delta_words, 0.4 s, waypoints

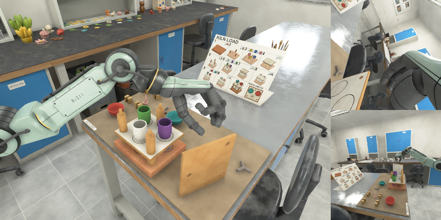R 110 354 411, 46 79 -40, 86 -29 41, 27, tips 19 33 149, 31 80 150, 8 79 150, -13 49 80. Base. Camera 645, 0 60 80, 100 0 0

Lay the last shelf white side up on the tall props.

R right 17 down 3 away 7 tipaway 7 cw 27 tipleft 4 close 1t500500500m500499500r500500500 B500500500
